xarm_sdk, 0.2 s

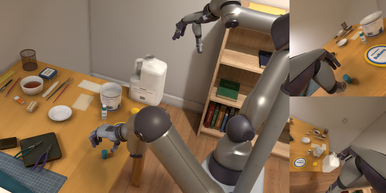R 306 -349 463, 0 0 -100, 86 -50 0, 106, tips 16 -12 136, 28 115 137, 6 116 138, -18 116 134. L 514 -49 83, 16 -3 -99, -97 17 -16, 51, tips 17 -17 137, 25 -84 138, 5 -84 138, -15 -85 134. Camera 150 735 1054, 21 -75 -63, -94 -34 8
right.set_servo_cartesian([306.1, -348.6, 463.2, 179.9, 0.0, 59.9])
right.set_gripper_position(850)
right.move_thumb(16.4, -12.1, 135.7)
right.move_index(28.4, 114.7, 137.3)
right.move_middle(5.5, 115.6, 137.8)
right.move_ring(-17.6, 115.8, 133.9)
left.set_servo_cartesian([514.0, -48.7, 82.9, -170.8, 0.0, -100.1])
left.set_gripper_position(411)
left.move_thumb(16.6, -16.8, 136.9)
left.move_index(25.5, -84.3, 138.4)
left.move_middle(5.5, -84.5, 137.9)
left.move_ring(-14.9, -85.3, 133.9)

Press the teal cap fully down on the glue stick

right.set_servo_cartesian([306.0, -348.6, 463.2, 180.0, 0.0, 59.9])
left.set_servo_cartesian([516.4, -50.6, 67.9, -170.7, -0.1, -100.1])
left.set_gripper_position(380)
left.move_thumb(16.6, -18.8, 136.9)
left.move_index(25.5, -83.3, 138.4)
left.move_middle(5.5, -83.5, 137.9)
left.move_ring(-15.2, -85.0, 133.9)
